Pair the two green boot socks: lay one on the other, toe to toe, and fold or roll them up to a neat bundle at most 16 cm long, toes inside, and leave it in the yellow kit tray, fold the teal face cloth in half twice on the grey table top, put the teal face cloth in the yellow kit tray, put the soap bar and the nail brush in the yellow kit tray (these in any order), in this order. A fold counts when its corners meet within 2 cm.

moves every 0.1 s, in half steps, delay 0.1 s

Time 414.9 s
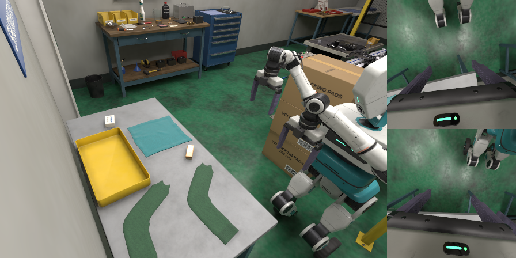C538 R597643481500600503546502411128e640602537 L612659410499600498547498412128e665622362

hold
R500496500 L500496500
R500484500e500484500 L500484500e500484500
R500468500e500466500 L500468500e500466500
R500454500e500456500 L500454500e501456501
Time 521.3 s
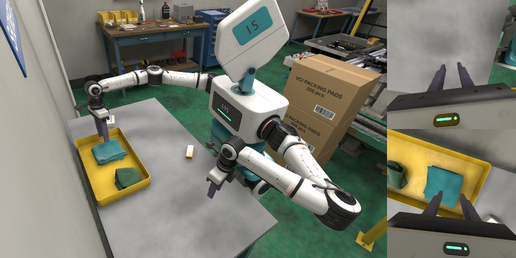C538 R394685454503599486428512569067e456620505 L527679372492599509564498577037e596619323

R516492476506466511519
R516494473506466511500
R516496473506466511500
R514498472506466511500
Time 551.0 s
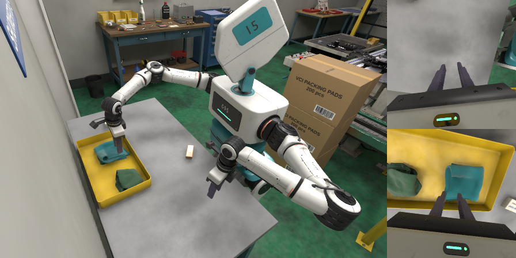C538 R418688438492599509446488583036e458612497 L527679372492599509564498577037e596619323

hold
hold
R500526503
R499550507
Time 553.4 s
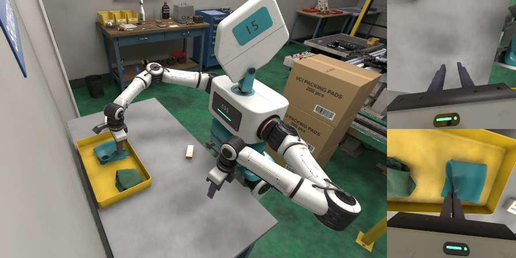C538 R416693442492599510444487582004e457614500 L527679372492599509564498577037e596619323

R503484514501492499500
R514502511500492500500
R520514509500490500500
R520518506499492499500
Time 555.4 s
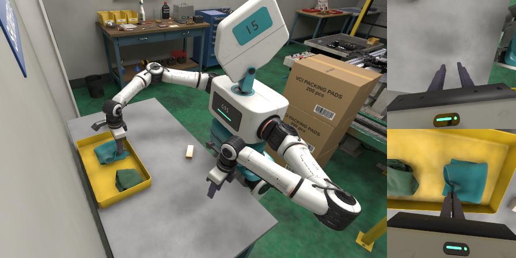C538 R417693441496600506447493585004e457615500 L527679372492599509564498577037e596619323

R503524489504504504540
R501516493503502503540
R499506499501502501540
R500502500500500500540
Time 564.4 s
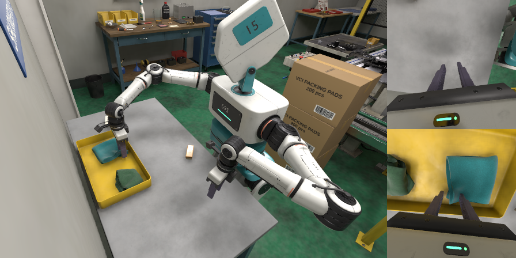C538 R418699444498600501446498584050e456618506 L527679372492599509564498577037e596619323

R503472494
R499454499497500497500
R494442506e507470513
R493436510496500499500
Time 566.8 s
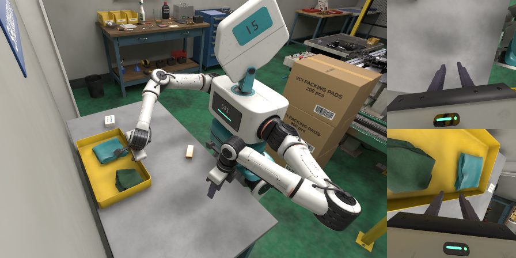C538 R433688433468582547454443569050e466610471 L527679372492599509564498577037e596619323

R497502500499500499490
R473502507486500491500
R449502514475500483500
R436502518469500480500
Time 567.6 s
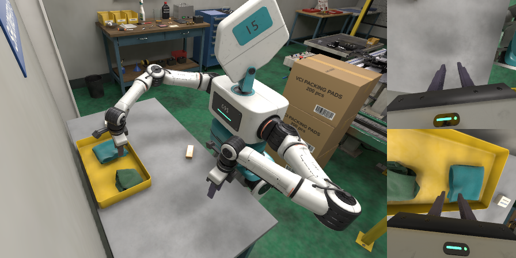C538 R415689438487597520446476581040e459612488 L527679372492599509564498577037e596619323

R441504514470500481500
R459516512477500486500
R477530511486500491500
R490536507492500497500
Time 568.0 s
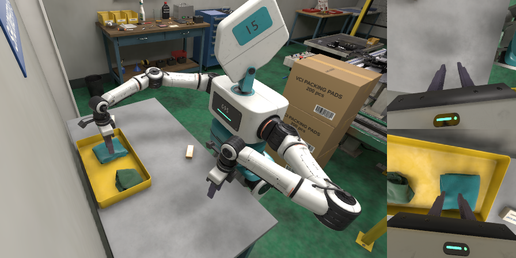C538 R404692441500600500445499583040e457618494 L527679372492599509564498577037e596619323

R499534504496500499500
R503528503
R503522503
R507514504
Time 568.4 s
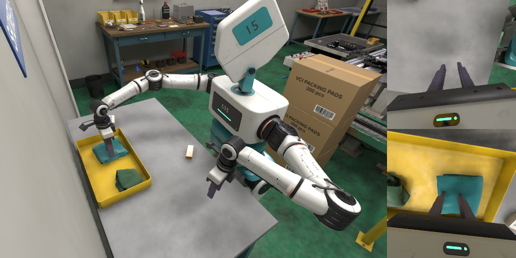C538 R404698442501600497445503583040e457622496 L527679372492599509564498577037e596619323

R513508507
R517506511
R517506514
R515506513
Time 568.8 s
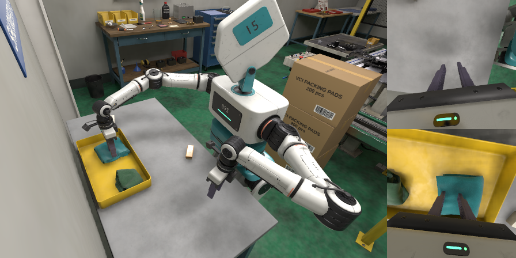C538 R406699443500600497445503583040e456622499 L527679372492599509564498577037e596619323

R514506511
R510506507
R506504506
R503490503
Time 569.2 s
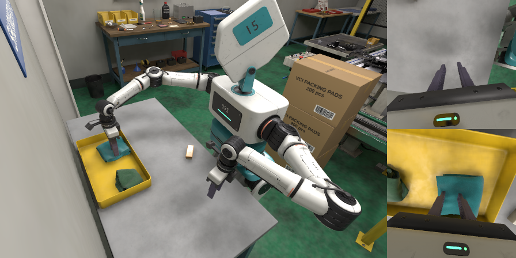C538 R408699445500600497445503583040e456621503 L527679372492599509564498577037e596619323

R503476503
R500462511e503474509
R496450521
R491438534
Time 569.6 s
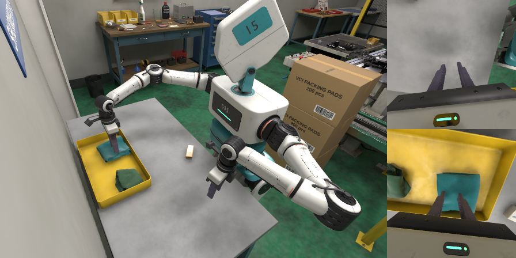C538 R408693447501600498445502583040e456618504 L527679372492599509564498577037e596619323

R491434545
R490432549
R491436545
R494460528
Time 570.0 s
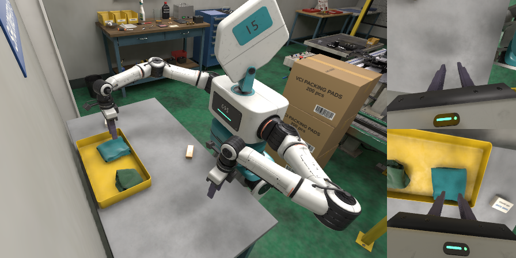C538 R406678457501600497445503583040e458612512 L527679372492599509564498577037e596619323

R499488510
hold
hold
R484506535499504504540
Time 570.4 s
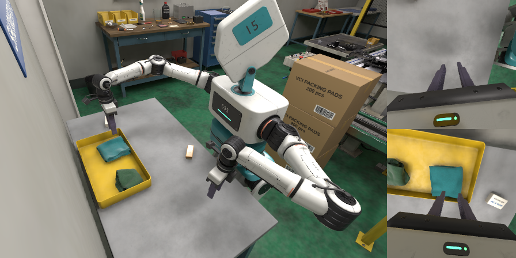C538 R406675459501600497445503583040e458610514 L527679372492599509564498577037e596619323

R468510573496510510540
R461512589494512511540
R460510585496512510540
R461512580496512510540
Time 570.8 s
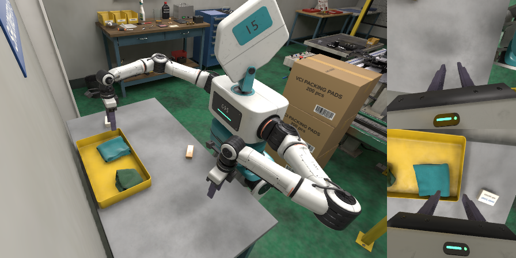C538 R399677474494600495450502587079e460611525 L527679372492599509564498577037e596619323

R461512583496512510535
R461514586496512510500
R460514585494512511500e518510547
R461516583494512511500e521506544
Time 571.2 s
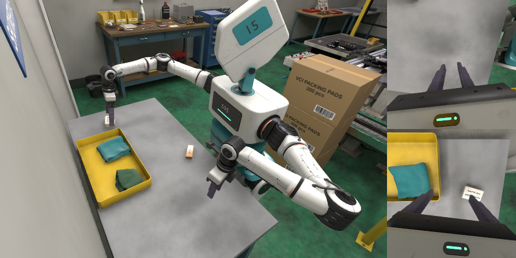C538 R391680493486599492458502591115e464614536 L527679372492599509564498577037e596619323

R463516585494512511500e517514540
R461516583496512510500e520516534
R464516578497510511500
R477508548499506507500
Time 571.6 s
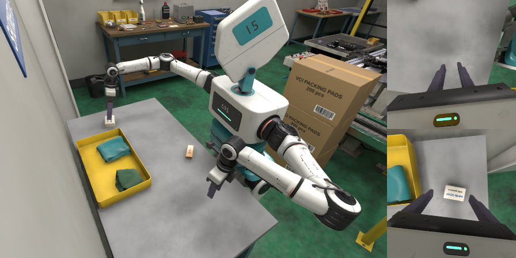C538 R383683511478597489467503594115e468617545 L527679372492599509564498577037e596619323

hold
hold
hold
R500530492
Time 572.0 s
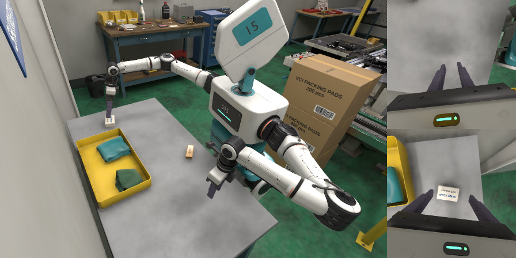C538 R381684515476596489468502595115e469618547 L527679372492599509564498577037e596619323

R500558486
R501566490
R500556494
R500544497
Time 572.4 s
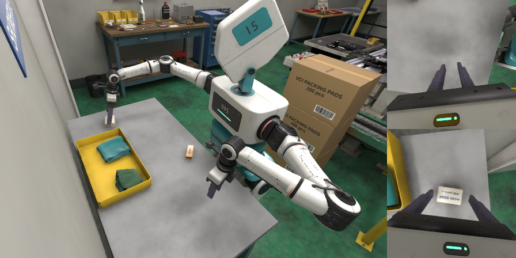C538 R381695513476596490468502595115e468621546 L527679372492599509564498577037e596619323

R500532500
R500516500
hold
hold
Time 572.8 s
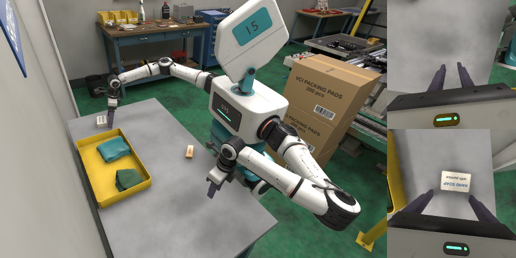C538 R381701513476596490468502595115e467624545 L527679372492599509564498577037e596619323

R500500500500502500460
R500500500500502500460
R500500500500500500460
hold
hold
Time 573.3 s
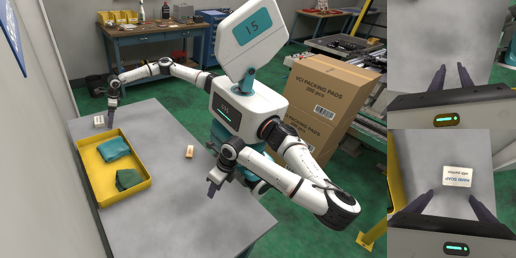C538 R381701513475596490469502595115e467624545 L527679372492599509564498577037e596619323

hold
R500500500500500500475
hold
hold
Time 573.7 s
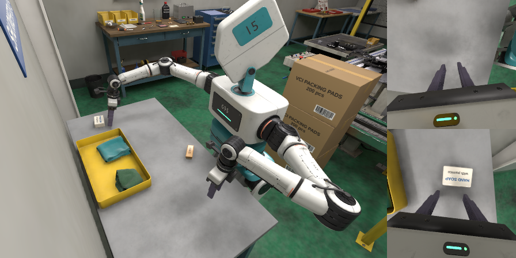C538 R381701513475596490469502595075e467624545 L527679372492599509564498577037e596619323

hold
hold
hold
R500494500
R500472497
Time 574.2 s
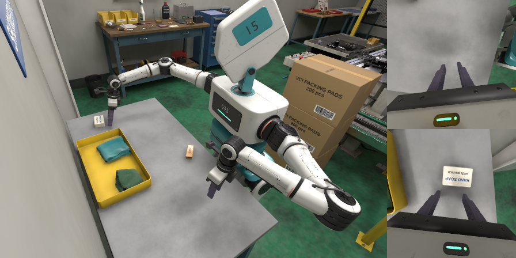C538 R381701513475596490469502595071e467624545 L527679372492599509564498577037e596619323

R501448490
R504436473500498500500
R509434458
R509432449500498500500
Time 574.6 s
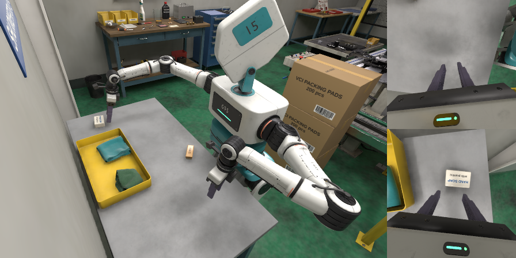C538 R381691510475596489468502595071e467621546 L527679372492599509564498577037e596619323

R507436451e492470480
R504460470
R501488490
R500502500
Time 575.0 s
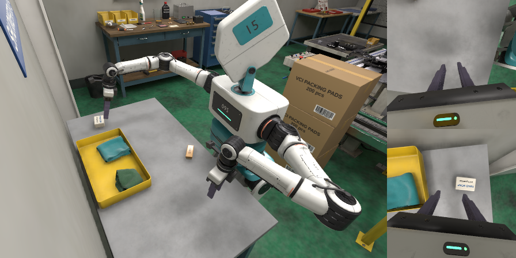C538 R383679501475596489467502594071e466615542 L527679372492599509564498577037e596618323

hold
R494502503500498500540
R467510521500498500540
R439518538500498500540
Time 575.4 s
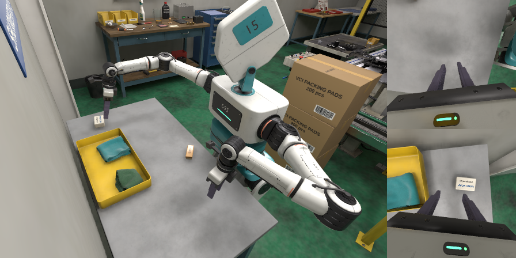C538 R382679501475596489467502594071e466615542 L527679372492599509564498577037e596618323

R436518538500496500540
R445514532500496500534
R450512529
R469508520
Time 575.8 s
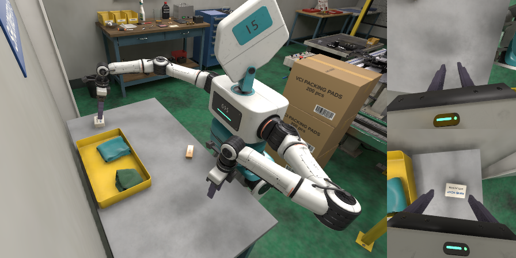C538 R370682509477597488465503594111e460619530 L527679372492599509564498577037e596618323

R487504507
hold
hold
hold
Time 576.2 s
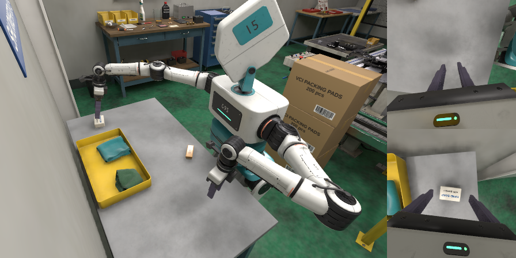C538 R366684511476596488465503593115e458621523 L527679372492599509564498577037e596618323

hold
R501530499500498500500
R504560496500496500500
R503568497500496500500
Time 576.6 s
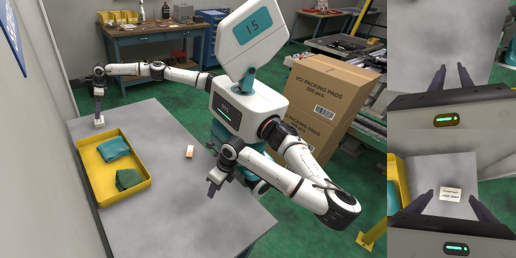C538 R366686511476596488464502593115e458622523 L527679372492599509564498577037e596618323

R500556500
R500544500
R500532500
R500518500
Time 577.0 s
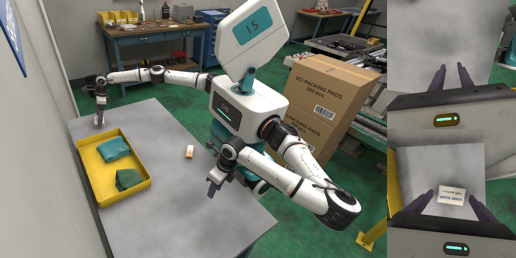C538 R366699510477596488462502593115e458628524 L527679372492599509564498577037e596618323

hold
hold
R500498500500500500460
R500498500500500500460
R500500500500500500460
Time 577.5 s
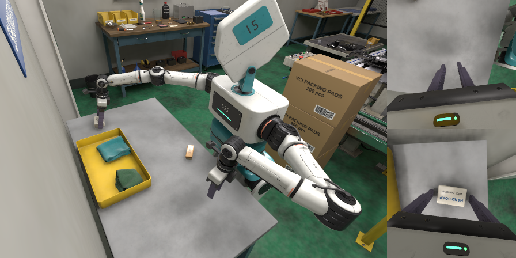C538 R366701510476596488462502593115e458629524 L527679372492599509564498577037e596618323

hold
R500500500500500500477
hold
R500496500
R500472497
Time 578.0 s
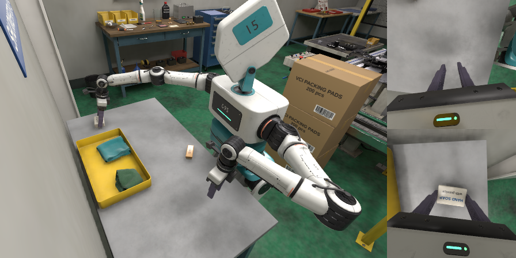C538 R366701510476596488462502593084e458629524 L527679372492599509564498577037e596618323

R503446492
R510432476
R514430460500498500500
R516430451
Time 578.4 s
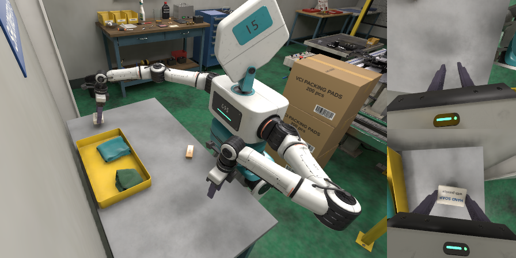C538 R367691508476596488462502593084e459624526 L527679372492599509564498577037e596618323

R514436452500498500500
R509460469
hold
R500500500
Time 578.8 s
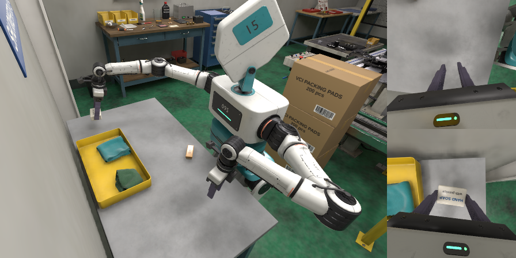C538 R370679499476596488461502592084e459617526 L527679372492599509564498577037e596618323

hold
R503498492
R514500455500498500500
R527500414500494500500e500486489
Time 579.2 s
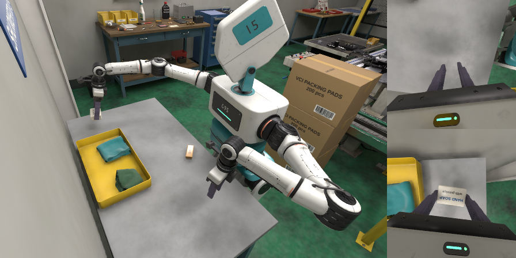C538 R370679498476596488461502592084e459617526 L527679372492599509564498577037e596618323

R533498394500492500500e497484477
R535498393500492500500e495488469
R533500394500492500500
R535500393499492499500
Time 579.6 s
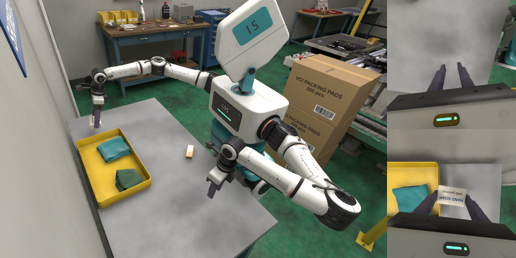C538 R377679477477596487457502590084e459615522 L527679372492599509564498577037e596619323

R535500393497492500500
R535498393499492501500
R533496394500492500500
R535496396500494500500
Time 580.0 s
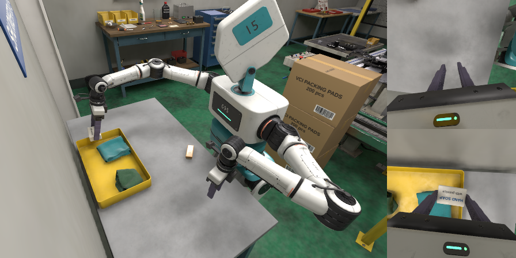C538 R384679453477596485451502587084e457614511 L527679372492599509564498577037e596619323

R535498396499494499500
R535500396499492501500
R532506401499492501500
R527514414500494500500
